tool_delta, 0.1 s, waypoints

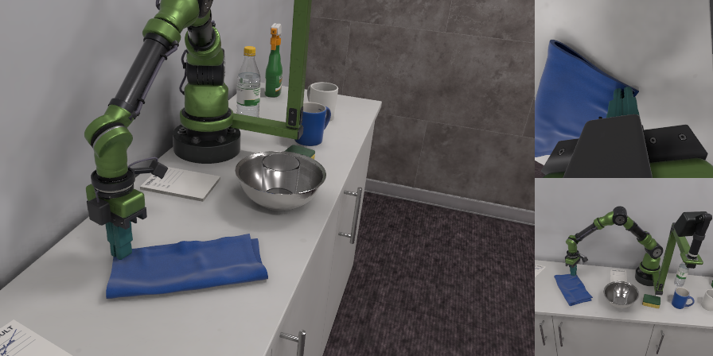R -234 581 772, 0 100 0, -82 0 57, 4. Camera 1332, 2 48 88, 100 -4 0

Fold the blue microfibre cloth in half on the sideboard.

R500500502499500499503
